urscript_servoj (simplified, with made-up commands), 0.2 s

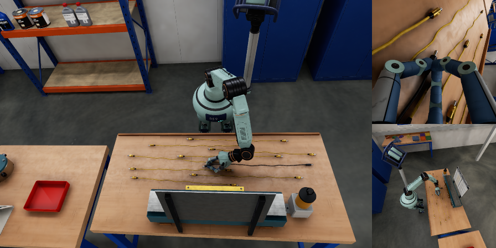R joints -17 46 97 118 -70 31, 480 -53 18, 2 -84 -54, -86 -29 42, 0, tips 0 -10 142, 3 0 139, -4 7 141. Torso joints 280. Base. Camera 1204 -18 1310, -62 -11 -78, -6 99 -10
servoj([-0.3020, 0.8083, 1.7000, 2.0669, -1.2303, 0.5446])
rq_move(255)
set_thumb([0.000, -0.010, 0.142])
set_index([0.003, 0.000, 0.139])
set_middle([-0.004, 0.007, 0.141])
set_torso([0.280])
set_base([0.000, 0.000, 0.0000])

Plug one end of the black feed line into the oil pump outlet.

servoj([-0.2997, 0.8112, 1.6998, 2.0661, -1.2268, 0.5441])
rq_move(233)
set_thumb([0.000, -0.020, 0.147])
set_index([0.010, 0.006, 0.147])
set_middle([-0.011, 0.006, 0.147])
